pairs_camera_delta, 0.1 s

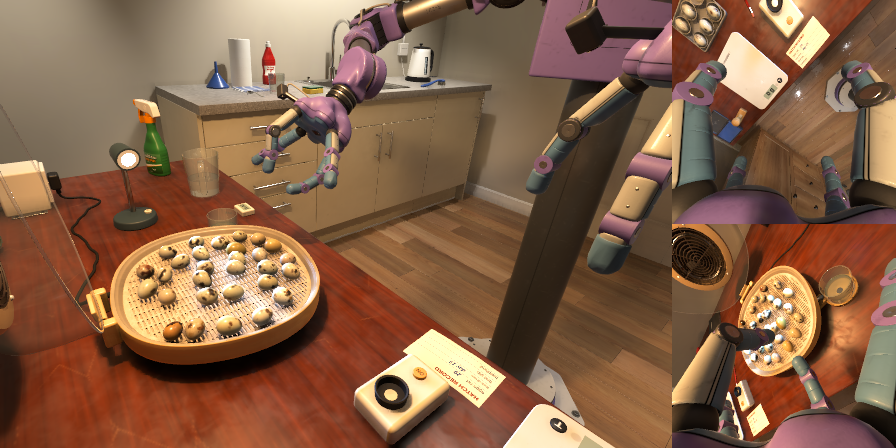R -103 -92 713, -58 80 -16, 58 54 61, 44, tips 0 -32 179, 146 0 157, 0 32 179, -146 0 157. L 288 -5 329, -4 89 45, -58 -39 71, 195, tips 0 110 179, 110 0 179, 0 -110 179, -110 0 179. Camera 420, 4 -89 -45

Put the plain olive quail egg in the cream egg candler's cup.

R: position x=-3 y=+7 z=-1 rotation rx=-0.2 ry=+1.6 rz=+0.2 grip=+1 thumb thumb_x=+0 thumb_y=+0 thumb_z=+0 index index_x=+0 index_y=+0 index_z=+1 middle middle_x=+0 middle_y=+0 middle_z=+0 ring ring_x=+0 ring_y=+0 ring_z=+1 | L: position x=+0 y=+0 z=+0
